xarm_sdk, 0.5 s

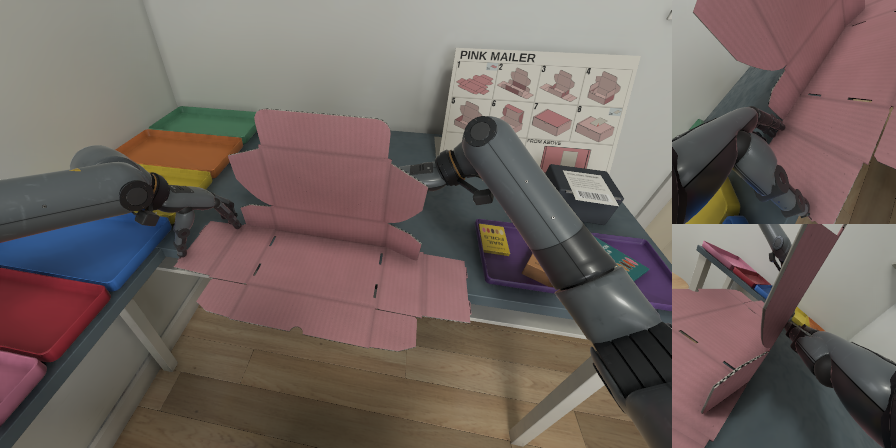R 635 -20 829, 1 26 -97, 4 97 26, 27, tips 56 104 74, 33 142 96, 6 153 102, -22 145 97. L 563 340 795, 1 0 -100, -84 54 -1, 96, tips 16 13 121, 29 -107 123, 6 -108 124, -18 -106 121. Base. Head 9 41. Camera 132 12 1243, 74 11 -66, 15 -99 0
right.set_servo_cartesian([635.3, -20.4, 828.6, 165.0, -0.1, 177.7])
right.set_gripper_position(242)
right.move_thumb(56.3, 103.9, 74.1)
right.move_index(33.3, 142.5, 96.3)
right.move_middle(5.6, 153.1, 101.6)
right.move_ring(-21.9, 144.7, 96.8)
left.set_servo_cartesian([563.0, 339.8, 794.5, -179.5, 0.2, -122.4])
left.set_gripper_position(850)
left.move_thumb(16.1, 12.6, 121.0)
left.move_index(29.1, -106.5, 123.1)
left.move_middle(5.6, -107.9, 123.9)
left.move_ring(-17.9, -106.2, 121.3)
base.move(0.0, 0.0, 0.0)
head.move(8.6, 41.3)

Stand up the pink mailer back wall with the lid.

right.set_servo_cartesian([610.4, -17.2, 817.8, 165.6, 0.0, 178.0])
right.set_gripper_position(264)
right.move_thumb(61.7, 101.5, 74.0)
right.move_index(33.4, 142.5, 96.3)
right.move_ring(-21.9, 144.2, 96.5)
left.set_servo_cartesian([562.4, 340.5, 788.4, -180.2, -0.1, -122.0])
left.set_gripper_position(673)
left.move_thumb(17.3, -4.4, 126.0)
left.move_index(28.7, -96.9, 126.6)
left.move_middle(5.6, -100.8, 125.0)
left.move_ring(-17.5, -106.4, 121.3)
head.move(8.7, 41.3)
